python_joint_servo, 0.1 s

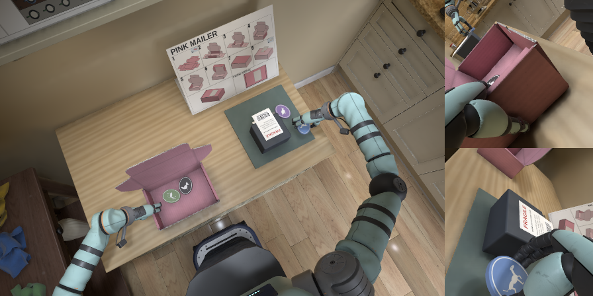R joints 26 68 -23 62 135 -88 -55, 447 -496 957, 0 0 -100, 48 88 0, 48, tips 13 9 105, 18 69 105, 4 71 105. L joints 43 54 -61 92 -96 58 103, 418 169 887, 0 -3 -100, -2 100 -3, 5, tips 13 -46 103, 17 -63 105, 4 -64 104. Torso joints 351. Base. Camera 262 -54 1940, 24 -12 -96, -45 -89 0
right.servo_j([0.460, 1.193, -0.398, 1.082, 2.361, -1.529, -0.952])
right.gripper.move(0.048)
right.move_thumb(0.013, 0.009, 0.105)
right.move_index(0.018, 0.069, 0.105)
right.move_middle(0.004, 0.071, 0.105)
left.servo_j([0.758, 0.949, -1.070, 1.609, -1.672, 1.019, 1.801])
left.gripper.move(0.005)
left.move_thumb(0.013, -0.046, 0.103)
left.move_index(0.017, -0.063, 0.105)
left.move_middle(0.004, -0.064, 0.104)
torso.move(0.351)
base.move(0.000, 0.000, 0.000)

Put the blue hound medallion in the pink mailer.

right.servo_j([0.442, 1.245, -0.385, 1.179, 2.383, -1.523, -0.882])
right.gripper.move(0.033)
right.move_thumb(0.014, 0.026, 0.102)
right.move_index(0.018, 0.058, 0.104)
right.move_middle(0.003, 0.064, 0.104)
left.servo_j([0.753, 0.942, -1.072, 1.600, -1.669, 1.016, 1.791])
left.gripper.move(0.000)
left.move_thumb(0.015, -0.059, 0.097)
left.move_index(0.018, -0.059, 0.104)
left.move_middle(0.004, -0.063, 0.104)
